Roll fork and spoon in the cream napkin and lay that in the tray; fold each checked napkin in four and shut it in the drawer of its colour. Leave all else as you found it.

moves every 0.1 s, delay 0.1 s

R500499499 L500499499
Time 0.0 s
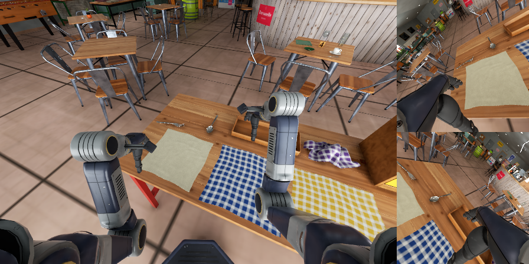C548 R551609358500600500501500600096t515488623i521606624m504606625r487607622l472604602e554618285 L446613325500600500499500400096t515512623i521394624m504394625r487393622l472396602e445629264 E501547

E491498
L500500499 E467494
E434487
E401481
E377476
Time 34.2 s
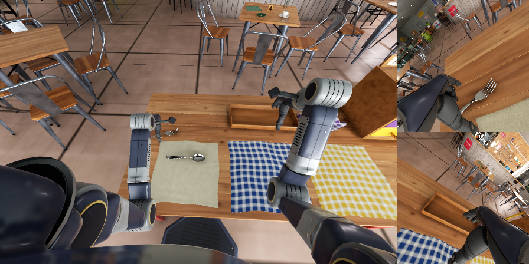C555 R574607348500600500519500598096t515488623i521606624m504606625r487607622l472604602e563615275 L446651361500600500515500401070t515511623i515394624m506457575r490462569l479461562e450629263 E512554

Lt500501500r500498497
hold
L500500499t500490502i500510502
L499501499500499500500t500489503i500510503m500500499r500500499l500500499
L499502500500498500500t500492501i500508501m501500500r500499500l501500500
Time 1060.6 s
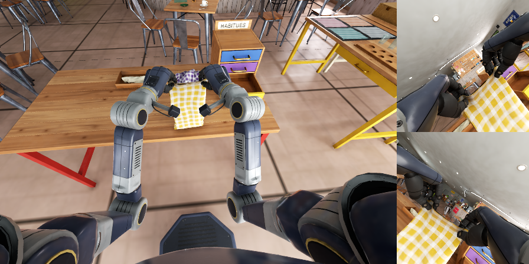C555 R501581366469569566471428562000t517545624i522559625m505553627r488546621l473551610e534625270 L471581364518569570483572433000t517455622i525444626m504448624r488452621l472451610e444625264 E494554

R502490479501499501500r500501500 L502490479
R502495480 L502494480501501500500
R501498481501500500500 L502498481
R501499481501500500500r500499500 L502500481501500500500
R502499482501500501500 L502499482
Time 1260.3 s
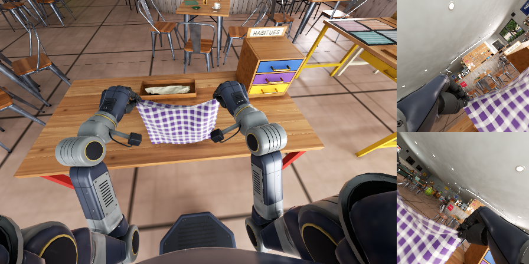C555 R513581349477568570479426564000t514545625i523551626m502549627r488545620l473549609e546629257 L443581344509567573492574433000t513454624i523449626m503449626r489456620l472451609e440629247 E494554

R497483499503502501500 L496484501503500500500
R498487499502501501500 L498487500502500500500
R499493499 L499492500
hold
hold
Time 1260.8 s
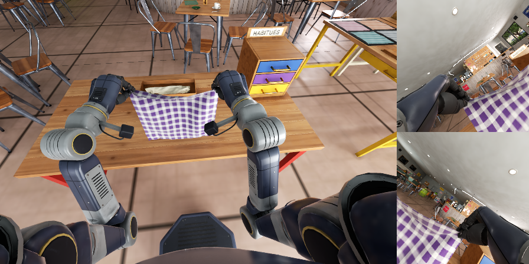C555 R511574349478565573482424562000t514545625i523551626m502549627r488545620l473549609e544629262 L441574345508565576492576436000t513454624i523449626m503449626r489456620l472451609e438628252 E494554

hold
hold
hold
hold
hold
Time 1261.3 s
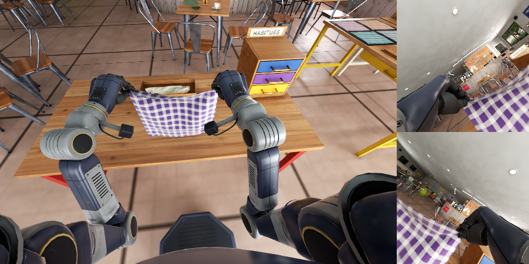C555 R511574349478565573482424562000t514545625i523551626m502549627r488545620l473549609e544629262 L441574345508565576492576436000t513454624i523449626m503449626r489456620l472451609e438628252 E494554

hold
hold
hold
hold
hold
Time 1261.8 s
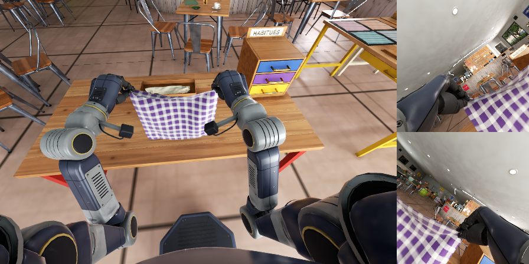C555 R511574349478565573482424562000t514545625i523551626m502549627r488545620l473549609e544629262 L441574345508565576492576436000t513454624i523449626m503449626r489456620l472451609e438628252 E494554

hold
hold
hold
hold
hold
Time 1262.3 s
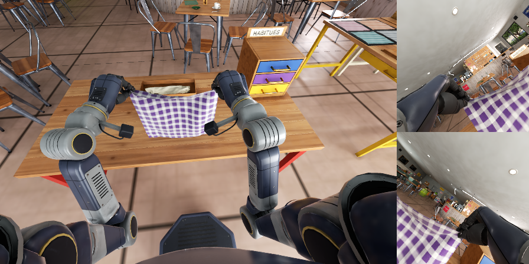C555 R511574349478565573482424562000t514545625i523551626m502549627r488545620l473549609e544629262 L441574345508565576492576436000t513454624i523449626m503449626r489456620l472451609e438628252 E494554

hold
hold
hold
hold
hold
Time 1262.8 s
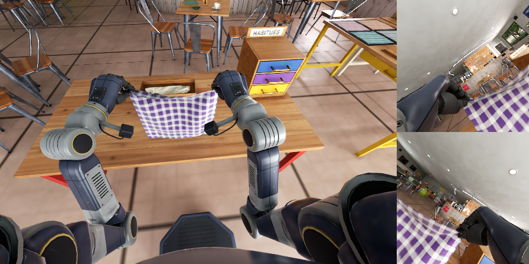C555 R511574349478565573482424562000t514545625i523551626m502549627r488545620l473549609e544629262 L441574345508565576492576436000t513454624i523449626m503449626r489456620l472451609e438628252 E494554

hold
hold
hold
hold
hold
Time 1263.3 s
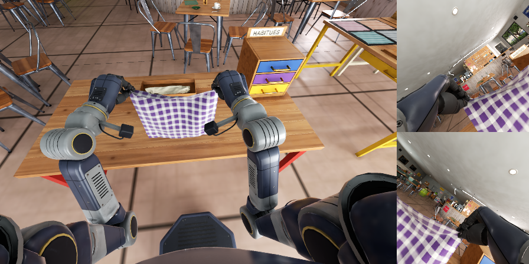C555 R511574349478565573482424562000t514545625i523551626m502549627r488545620l473549609e544629262 L441574345508565576492576436000t513454624i523449626m503449626r489456620l472451609e438628252 E494554

hold
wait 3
R494499496500501500500 L495499499
R488499493500502500500 L489499499500501500500
R483499491500502500500 L484499500
R481499491500502500500 L481499501500501500500
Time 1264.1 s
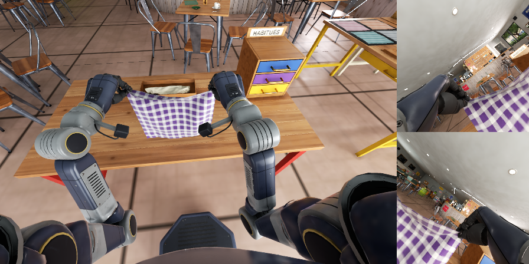C555 R507574347480565573483424563000t514545625i523551626m502549627r488545620l473549609e543629262 L437574345509565576492576436000t513454624i523449626m503449626r489456620l472451609e437628253 E494554

R479499490500502500500 L480498501500501500500
R477499489500503500500 L479498501500501500500
R476498488500503500500 L478498501500501500500
R475498487499503500500 L476498500500501500500
R474498487499503500500 L475498500500502500500
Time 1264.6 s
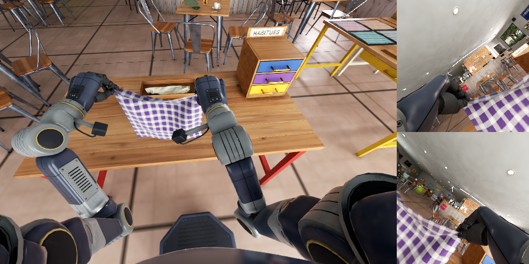C555 R494574341483566574486425564000t514545625i523551626m502549627r488545620l473549609e539628264 L425574346511565575490576436000t513454624i523449626m503449626r489456620l472451609e433626257 E494554

R472498487500503500500 L474498500
R472498487500503500500 L474498501499501500500
R472499486499503500500 L474498501499501500500
R473499486499503500500 L474497501500502500500
R473498486500503499500 L473497501
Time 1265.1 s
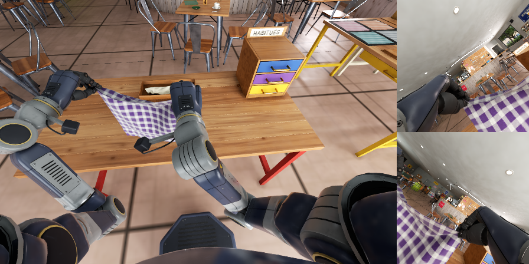C555 R479573334488566574490425566000t514546625i523551626m502549626r488545620l473549609e530625268 L411573347513566574488575435000t513454624i523449626m503449626r489456620l472451609e426623262 E494554

R473498487500503500500 L474498501499501501500
R474499487499503500500 L476498500499501501500
R476499488499503500500 L477497500500501500500
R477498489500503500500 L478498501500501500500e485493504
R479498490500502500500 L480498501500501500500
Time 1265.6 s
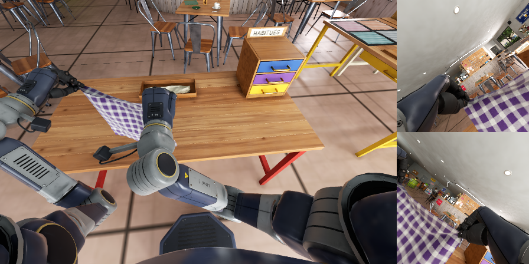C555 R465573328493567574494425566000t514546625i523552626m502549626r488545620l473549609e519620271 L397572348515566573487575435000t513454624i523449626m503449626r489456620l472451609e418619266 E494554

R480498490500502500500 L482498500500501500500
R483498491499502500500 L484498500500501500500
R485499492499502500500 L486498500
R488499493 L489498500500501501500
R491499494500501500500 L492499500
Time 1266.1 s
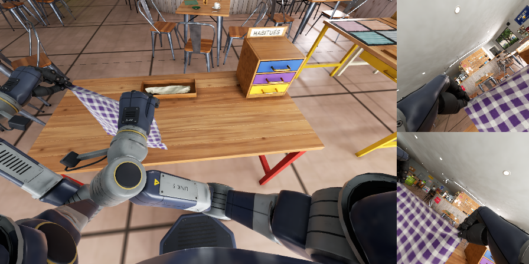C555 R456572324495567574496426567000t514546625i523552626m502549626r488545620l473549609e512616272 L388572348516567573485575435000t513454624i523449626m503449626r489456620l472451609e413616268 E494554

L496499499500500500500
R500499498
hold
hold
hold
hold
